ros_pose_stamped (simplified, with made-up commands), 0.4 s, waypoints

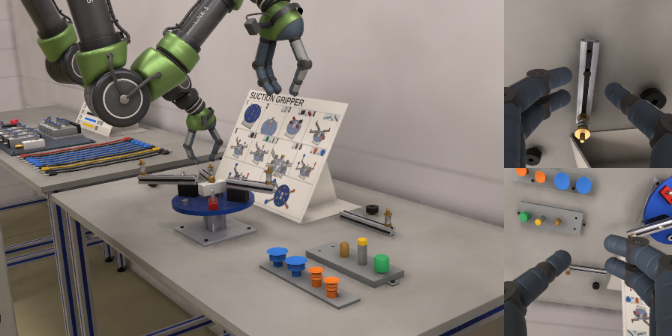R 426 -345 347, 0 0 -100, -26 96 0, 30, tips 0 -24 146, 12 23 147, -12 23 147. L 621 331 63, 0 0 -100, 97 -23 0, 30, tips 0 24 145, 12 -23 146, -12 -23 146. Base. Camera -269 -1278 490, 53 81 -25, 83 -56 -5
right_pose: {position: {x: 0.4256, y: -0.3452, z: 0.3468}, orientation: {x: 0.133, y: -0.991, z: 0.000, w: 0.000}}
right_gripper: {position: 0.0298}
right_thumb: {thumb_x: 0.0000, thumb_y: -0.0242, thumb_z: 0.1455}
right_index: {index_x: 0.0115, index_y: 0.0227, index_z: 0.1467}
right_middle: {middle_x: -0.0115, middle_y: 0.0226, middle_z: 0.1467}
left_pose: {position: {x: 0.6205, y: 0.3306, z: 0.0625}, orientation: {x: 0.784, y: 0.621, z: -0.001, w: 0.002}}
left_gripper: {position: 0.0299}
left_thumb: {thumb_x: 0.0000, thumb_y: 0.0243, thumb_z: 0.1452}
left_index: {index_x: 0.0115, index_y: -0.0226, index_z: 0.1464}
left_middle: {middle_x: -0.0115, middle_y: -0.0230, middle_z: 0.1463}
base: {forward: 0.0000, left: 0.0000, turn_left: 0.000}

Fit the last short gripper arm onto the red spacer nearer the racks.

right_pose: {position: {x: 0.4259, y: -0.3451, z: 0.3468}, orientation: {x: 0.133, y: -0.991, z: 0.000, w: 0.001}}
right_gripper: {position: 0.0299}
right_thumb: {thumb_x: 0.0000, thumb_y: -0.0243, thumb_z: 0.1455}
right_index: {index_x: 0.0115, index_y: 0.0228, index_z: 0.1466}
right_middle: {middle_x: -0.0115, middle_y: 0.0227, middle_z: 0.1467}
left_pose: {position: {x: 0.6205, y: 0.3300, z: 0.0213}, orientation: {x: 0.784, y: 0.621, z: 0.001, w: -0.004}}
left_gripper: {position: 0.0300}
left_thumb: {thumb_x: 0.0000, thumb_y: 0.0223, thumb_z: 0.1452}
left_index: {index_x: 0.0115, index_y: -0.0206, index_z: 0.1464}
left_middle: {middle_x: -0.0115, middle_y: -0.0215, middle_z: 0.1462}
base: {forward: 0.0000, left: -0.0001, turn_left: 0.000}
